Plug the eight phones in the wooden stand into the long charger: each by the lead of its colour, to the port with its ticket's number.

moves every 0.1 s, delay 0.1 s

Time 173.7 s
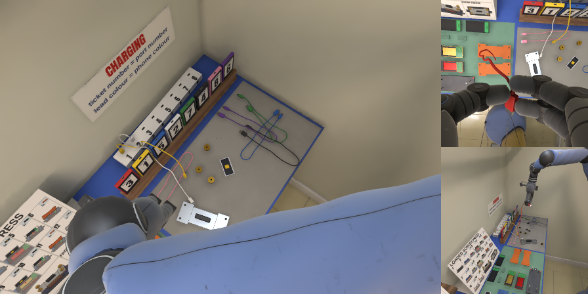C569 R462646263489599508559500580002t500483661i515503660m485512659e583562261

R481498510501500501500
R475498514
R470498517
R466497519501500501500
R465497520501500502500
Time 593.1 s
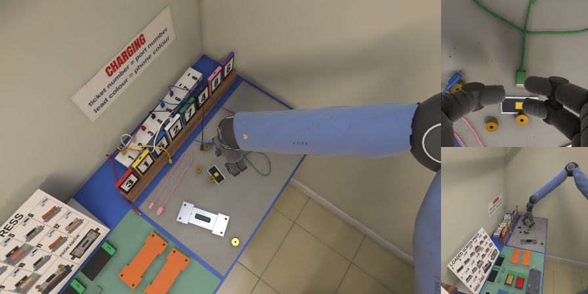C569 R507752334499600500557501418021t500478659i515521660m485521660e582590288

R504506499500498500500
R507513499500497500500
R509518500500496500500
R509520500500496500500
R508519500500497500500
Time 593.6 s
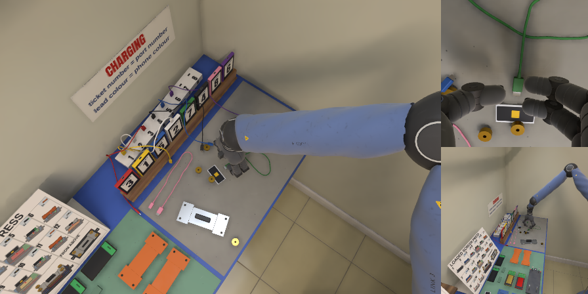C569 R510759334499600500561500421021t500478659i515521660m485521660e581594291

R505515499
R502511499
R501507499
R501504500
hold
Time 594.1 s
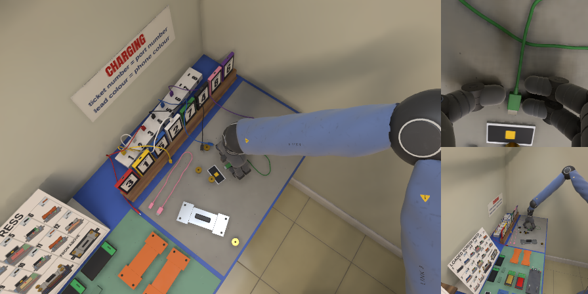C569 R511766334499600500563500422020t500478658i515521660m485521660e580598293

R502501499i500499500m500499500
Rt500502499i500498499m500498499
Rt500503498i500497499m500497499
Rt500503499
Rm500498500
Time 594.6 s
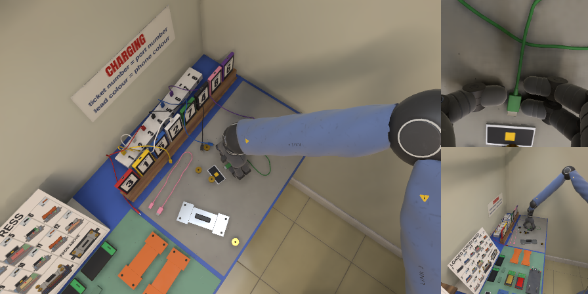C569 R512766334499600500563500422016t500480657i515519658m485518658e580598293

R501501500t500502500i500498500m500498500
hold
Rm500498500
Rt500501500i500498501
hold
